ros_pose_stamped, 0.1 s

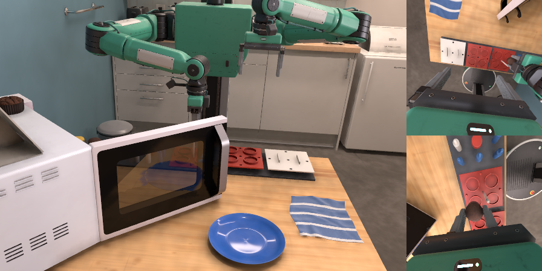R 554 -17 153, -1 0 -100, -100 -1 1, 40. L 548 184 359, 0 0 -100, 0 -100 0, 110. Base. Camera 1708 94 634, -91 -7 -41, -9 100 4
right_pose: {position: {x: 0.5538, y: -0.0172, z: 0.1532}, orientation: {x: 0.711, y: -0.704, z: -0.004, w: 0.003}}
right_gripper: {position: 0.0404}
left_pose: {position: {x: 0.5482, y: 0.1837, z: 0.3590}, orientation: {x: 1.000, y: 0.001, z: -0.001, w: 0.000}}
left_gripper: {position: 0.1100}
base: {forward: 0.0000, left: 0.0000, turn_left: 0.000}

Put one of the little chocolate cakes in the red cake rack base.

right_pose: {position: {x: 0.5529, y: 0.0036, z: 0.1103}, orientation: {x: 0.710, y: -0.704, z: -0.005, w: 0.002}}
right_gripper: {position: 0.0379}
left_pose: {position: {x: 0.5483, y: 0.1840, z: 0.3590}, orientation: {x: 1.000, y: 0.001, z: -0.001, w: 0.000}}
base: {forward: 0.0001, left: 0.0002, turn_left: 0.000}
